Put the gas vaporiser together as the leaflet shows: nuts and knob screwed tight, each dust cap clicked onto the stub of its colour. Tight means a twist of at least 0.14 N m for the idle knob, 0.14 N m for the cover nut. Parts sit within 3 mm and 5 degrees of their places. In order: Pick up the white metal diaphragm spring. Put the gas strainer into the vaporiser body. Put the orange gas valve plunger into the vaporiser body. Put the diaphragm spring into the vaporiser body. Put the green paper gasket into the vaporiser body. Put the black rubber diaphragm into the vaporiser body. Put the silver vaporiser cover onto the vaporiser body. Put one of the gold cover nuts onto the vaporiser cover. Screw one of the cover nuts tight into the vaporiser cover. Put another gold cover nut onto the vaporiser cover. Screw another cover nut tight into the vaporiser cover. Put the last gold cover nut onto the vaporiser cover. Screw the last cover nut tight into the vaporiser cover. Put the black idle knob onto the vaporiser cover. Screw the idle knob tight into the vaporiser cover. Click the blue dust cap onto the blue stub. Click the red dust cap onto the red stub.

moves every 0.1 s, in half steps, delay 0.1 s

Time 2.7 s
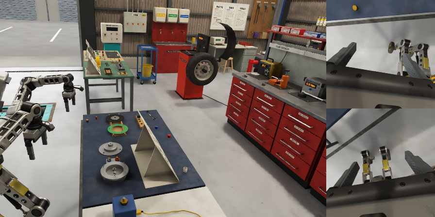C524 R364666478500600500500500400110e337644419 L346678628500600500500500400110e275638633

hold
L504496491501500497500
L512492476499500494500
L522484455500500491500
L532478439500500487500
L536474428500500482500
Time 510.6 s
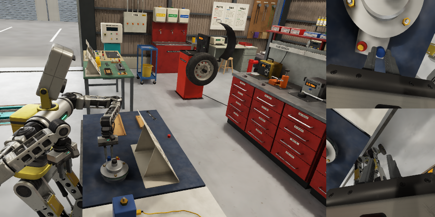C524 R410665440500600500461500408029e362641396 L433709529510596474406501467021e427658616

L498506501501508502500
L499508503
L499508503501500502500
L501506502501494502500
L503508501501492502500
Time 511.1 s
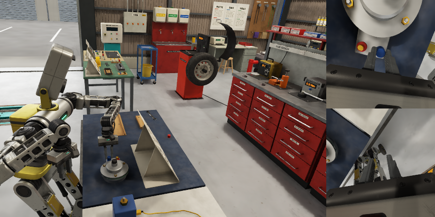C524 R409665440500600500461500408029e362641396 L433709529509596473405500469021e427658616

L503508501502498499500
L503506501502506499500
L502506499
L503506496
L503506496500496500500
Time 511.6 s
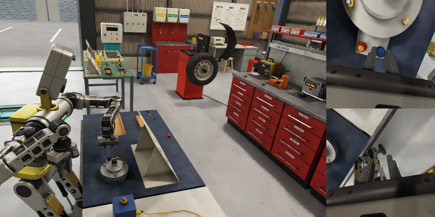C524 R409665440500600500461500408029e362641396 L434709529509596474405500470021e427658616

L501506497500494500500
L498506496
L498506496500504500500
hold
hold
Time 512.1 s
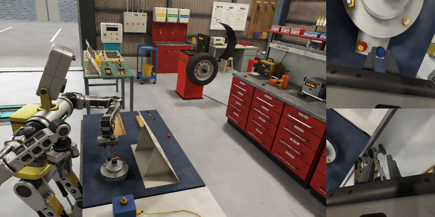C524 R410665440500600500461500408029e362641396 L434709529509596474405501469021e427658616

hold
L498508496
L497508495
L497510495498498501500
L499510494
L500512496
hold
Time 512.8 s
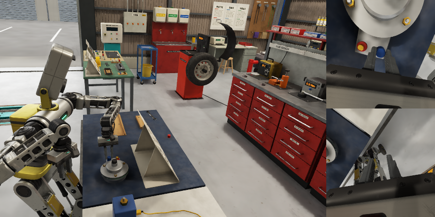C524 R409665440500600500462500408029e362641396 L434709529509596474405501468021e427658616

L500512496
L499514494
L497514495
L497516495
L497518495
L497520495
hold
L497522495
hold
L498524496
hold
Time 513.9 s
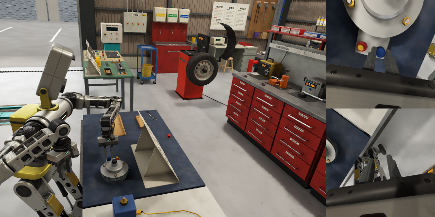C524 R409665440500600500461500408029e361641396 L434709529510596473405501468021e427658616

hold
L498520496
L498516496
L498512496
L498508496
hold
L498506496
L499504498
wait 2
L499504498501500502500
hold
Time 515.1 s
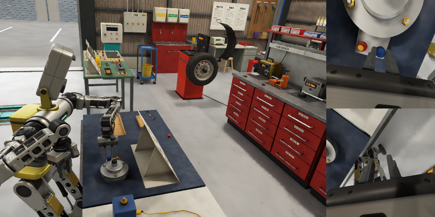C524 R409665440500600500461500408029e362641396 L434709529510596474405501468021e427658616

hold
hold
L499502498
hold
L499500498
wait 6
L499498498
hold
L499496498
L499494498
hold
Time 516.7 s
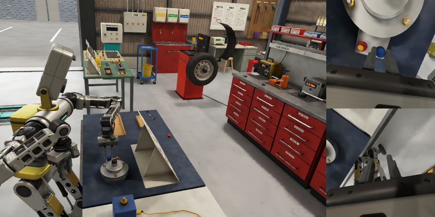C524 R410665440500600500461500408029e362641396 L434709529509596474405501468021e427658616

hold
hold
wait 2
L500496500
L500492500
L499490498
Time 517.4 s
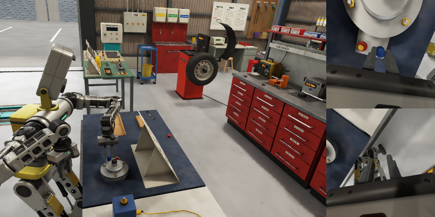C524 R410665440500600500461500408029e362641396 L434708529509596474405500468021e427658616

L500492500
hold
hold
hold
L500498500
L500494500
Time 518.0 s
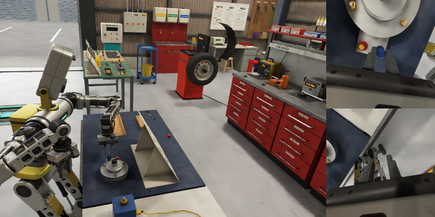C524 R410665440500600500461500408029e362641396 L434706529509596474405500468021e427657616

L500490500
L500490500
L500492500
L500492500
L499494498
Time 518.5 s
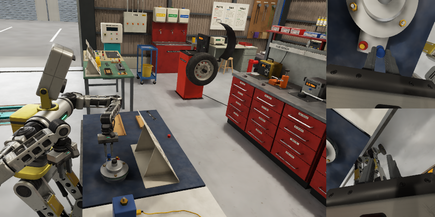C524 R410665440500600500461500408029e362641396 L434704529509596474405500468021e428656616

L499496498
L500496500
L500494500
hold
L500498500
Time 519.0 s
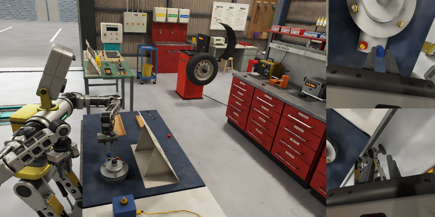C524 R410665440500600500461500408029e362641396 L433703529509596474405500468021e428655616

L500498500
hold
L500496500
L500496500
L500496500
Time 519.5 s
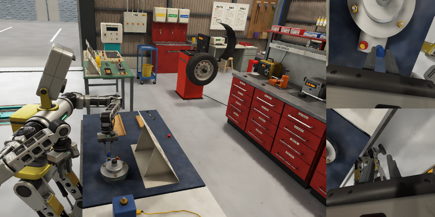C524 R410665440500600500461500408029e362641396 L433702529509596474405500468021e428655615

hold
hold
hold
L500502500
L500508500
L501512502
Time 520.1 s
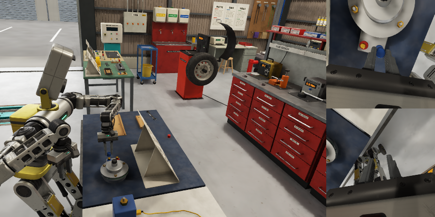C524 R410665440500600500461500408029e362641396 L433702529509596474405500468021e428655615

L501512502
L501512502
L500510500
L500508500
L500506500
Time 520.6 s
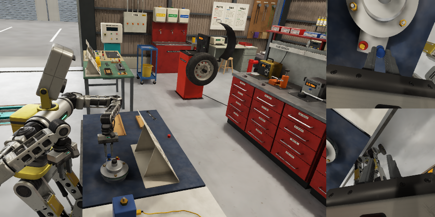C524 R410665440500600500461500408029e362641396 L434705529509596474405500468021e428656616

hold
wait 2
L500502500
L500504500
L499506498
L499506498
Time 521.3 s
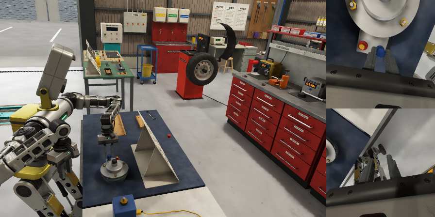C524 R410665440500600500461500408029e362641396 L434706529509596474405500468021e427657616

L499506498
L499506498
L499506498
L499506498
L499506498
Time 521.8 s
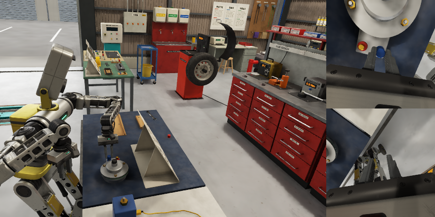C524 R410665440500600500461500408029e362641396 L434707529509596474405500468021e427658616

L500506500
L499506498
L499506498
L499506498
L499506498
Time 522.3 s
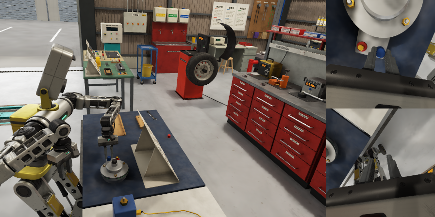C524 R410665440500600500461500408029e362641396 L434709529509596474405500468021e427659616

L497508499
hold
L497510499
L497512499
hold
L498514496
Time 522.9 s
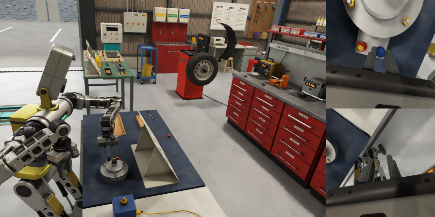C524 R409665440500600500461500408029e361641396 L434709529510596474405501468021e427659616

hold
L498516496
L498518496
L498520496
L502500499500500500500
L501500497501500502500
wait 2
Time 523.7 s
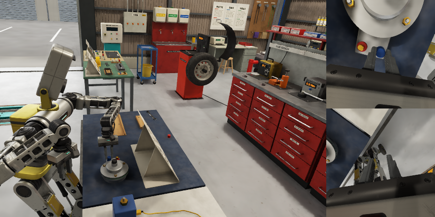C524 R410665440500600500461500408029e361641396 L434709529509596474405501468021e427659616

hold
hold
hold
L500500496
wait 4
L500498496
hold
L501498497
hold
hold
hold
L501496497
hold
L500500500500500500500
hold
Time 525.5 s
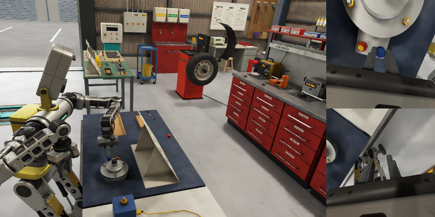C524 R410665440500600500461500408029e362641396 L434709529509596475405501468021e427659615

hold
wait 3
L499500498499500503515
hold
L499500498498500501500
hold
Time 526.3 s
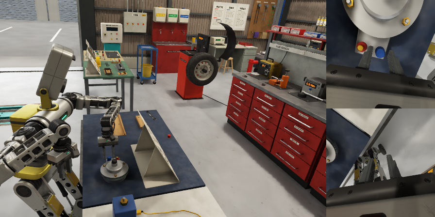C524 R410665440500600500461500408029e362641396 L433709529509596474405500469036e427659615

hold
L500494500
L499486498
L500476500
L501470502
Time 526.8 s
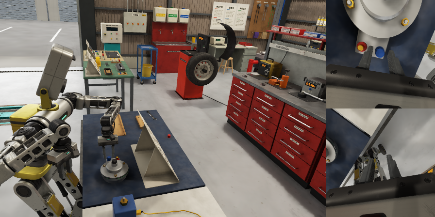C524 R410665440500600500461500408029e362641396 L433708529509596474405500469036e427658615

L501472502
L500480500
L501488497
hold
L500500500
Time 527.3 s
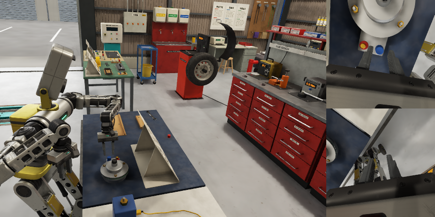C524 R410665440500600500461500408029e362641396 L433702529509596474405500469036e428655615

hold
L499500503
L496496515500498500500
L494492532500496500500
L488486557498494501500
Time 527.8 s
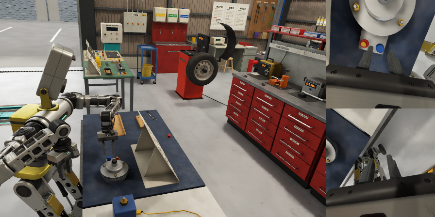C524 R410665440500600500461500408029e362641396 L433701531509596474405500468036e427655617

L484482580498492501500
L483482587498490501500
L485482586498490501500
L489482586498490501500
L493480589500490500500
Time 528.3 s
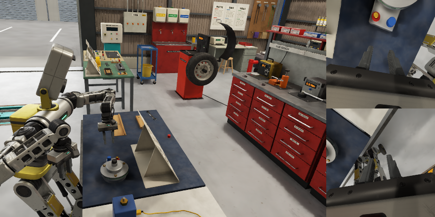C524 R410665440500600500461500408029e361641396 L429696552511596473408499460036e413652636

L502482589500486500500
L514486585497482499500
L524490584497480499500
L531492585499480498500
L531492585498480496500
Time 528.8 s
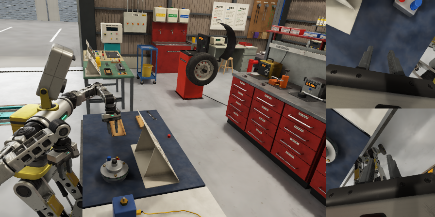C524 R410665440500600500461500408029e361641396 L432692576516595473415499447036e388647651

L530494586498480496500
L531498585497480499500
L534500581497480499500
L534500581498480496500
L534498581498480496500
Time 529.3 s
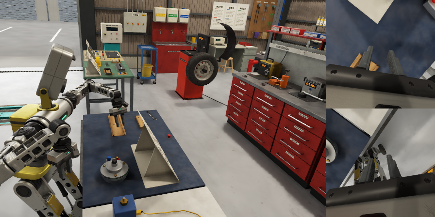C524 R410665440500600500461500408029e361641396 L441691598523594474427499432036e371644655

L538496580499480498500
L543496577499480498509
L553500565498478496500
L565504550498478496500
L580508534498478496500
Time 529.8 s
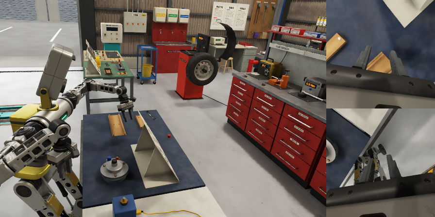C524 R409665440500600500461500408029e362641396 L453691618530593477441499419045e368643655

L589512520498478496500
L591510517500478496500e570514487
L593508516500478496500e572508482
L593508516499478494500
L589512513499476494500
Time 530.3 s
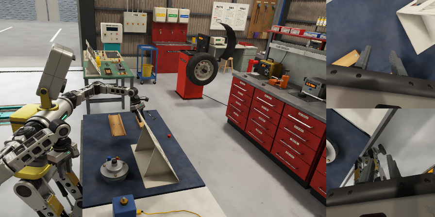C524 R410665440500600500461500408029e361641396 L477693624537591482458499409045e385647652

L588512514500476496500
L589512512500478496500
L587514503500480496500
L584518494500480496500
L582522481500480496500
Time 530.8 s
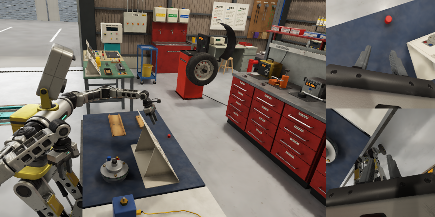C524 R410665440500600500461500408029e361641396 L500697627542590489477499403045e403650643

L582526472500482496500
L579530465500484496500
L573532463502484495500e563506428
L560528468502486495500
L546518477500490496500
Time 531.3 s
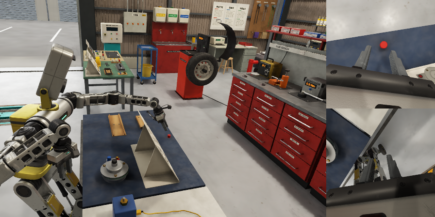C524 R410665440500600500461500408029e362641396 L520705619546589496493499400045e421654626

L527512487
hold
hold
hold
L499500498500500500491
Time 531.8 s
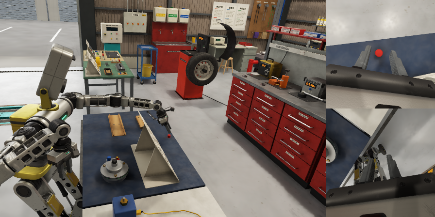C524 R410665440500600500461500408029e362641396 L525707617548588497496499400045e427654618

L499504498
L499510498
L499512498
L497512499
L497512499
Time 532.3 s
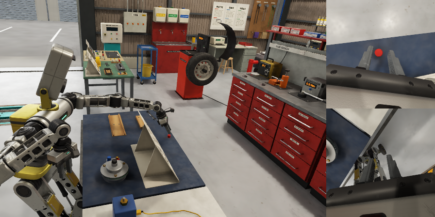C524 R410665440500600500461500408029e362641396 L525709616548588497496499400036e427655618

L497512499
L499510498
L498512501
L498512501
L498512501
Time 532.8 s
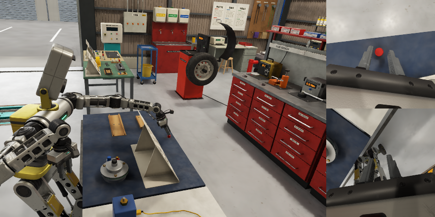C524 R410665440500600500461500408029e362641396 L524712616548588497496499400036e426657618

L497510499
L497510499
L497510499
L498512501
L499512498
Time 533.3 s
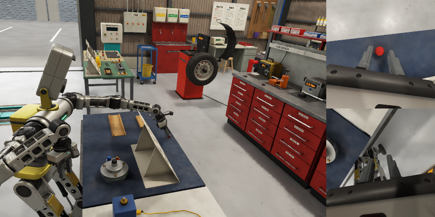C524 R410665440500600500461500408029e362641396 L524715616548588497496499400036e426658619

L499510498
hold
hold
hold
L503502501500500500494
L504504503500500500464
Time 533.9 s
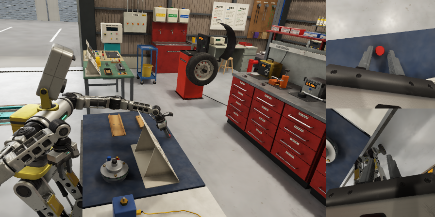C524 R410665440500600500461500408029e362641396 L523717616548588497496499400036e426659618

L503504501
hold
hold
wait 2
L498486501
L496466502
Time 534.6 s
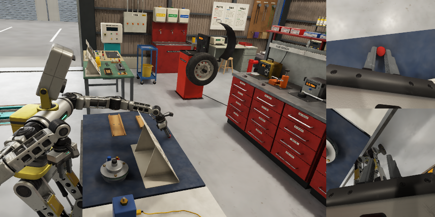C524 R409665440500600500461500408029e362641396 L524717616548588497496499400020e426659617

L479450508500504500500
L459446516500508500500
L441452525500512500500e446474576
L428460530501514502500
L420466533499514503500
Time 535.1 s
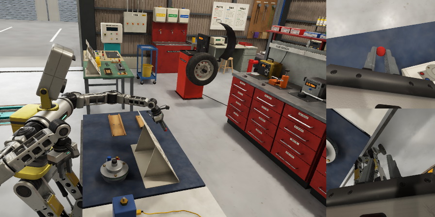C524 R410665440500600500461500408029e362641396 L514705620548588495490500401020e418654630

L420466536498516501500
L419472525498518501500
L419480512499520503500
L415488496501522502500
L411494488500522500500
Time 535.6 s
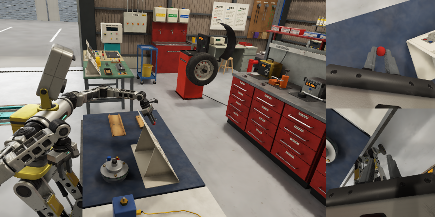C524 R410665440500600500461500408029e362641396 L493697626546588487474499403020e399650646

L410496485498522501500
L410496485498524501500
L413494483498524501500
L415492482498522501500
L413492483500522500500
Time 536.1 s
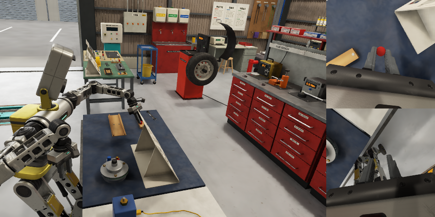C524 R410665440500600500461500408029e362641396 L469696622542588478455499411020e378646654

L412492481500524500500
L418492474498524501500
L429494462498524501500
L445498440499524503500
L459502422501522502500
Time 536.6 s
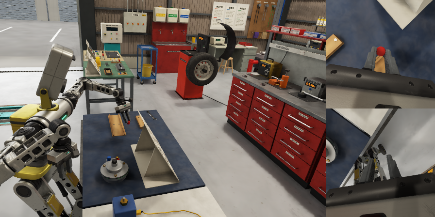C524 R410665440500600500461500408029e362641396 L448694615537588470437499422020e360641655

L468504413500522500500
L469502412499524498500
L469500412498524501500
L469500415498522501500
L467502416500522500500
